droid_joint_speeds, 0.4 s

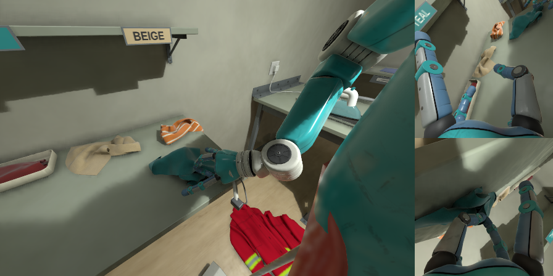R joints 34 61 -103 120 129 57 -66, 336 -222 826, 80 38 -47, 42 21 88, 0, tips 0 -4 121, 78 0 121, 0 4 120, -80 0 120. L joints 7 37 -13 108 89 -47 38, 454 186 970, 47 -83 -31, -87 -49 0, 50, tips 0 32 123, 96 0 108, 0 -31 124, -96 0 109. Torso joints 527. Base. Head -45 38. Camera 137 -61 1134, 56 -56 -62, -71 -71 0

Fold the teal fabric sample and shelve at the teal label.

[0.11, 0.09, 0.03, 0.22, 0.18, 0.03, -0.15, 1.00, 0.000, 0.000, 0.000, -0.006, 0.000, 0.000, 0.000, 0.000, 0.000, 0.003, 0.000, 0.002, 0.00, 0.00, 0.00, 0.00, 0.00, 0.00, 0.00, 0.60, 0.000, 0.000, 0.000, 0.000, 0.000, 0.000, 0.000, 0.000, 0.000, 0.000, 0.000, 0.000, 0.000, 0.000, 0.000, 0.000, 0.00, 0.00]
